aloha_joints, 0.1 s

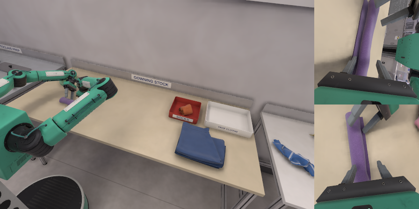R joints 111 26 -120 96 -68 47 -31, 632 -38 70, 13 36 -92, 99 -3 12, 64. L joints 90 13 -113 43 -30 110 -52, 636 102 45, -75 -33 -57, -61 2 79, 61. Torso joints 531. Base. Camera -236 -860 901, 76 18 -62, 29 -96 7
[1.566, 0.228, -1.969, 0.758, -0.522, 1.912, -0.906, 0.56, 1.932, 0.453, -2.087, 1.667, -1.180, 0.819, -0.538, 0.58, 0.531, 0.000, 0.000, 0.000]

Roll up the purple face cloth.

[1.578, 0.226, -1.966, 0.756, -0.545, 1.887, -0.932, 0.57, 1.932, 0.453, -2.087, 1.667, -1.180, 0.818, -0.537, 0.58, 0.531, 0.000, 0.000, 0.000]
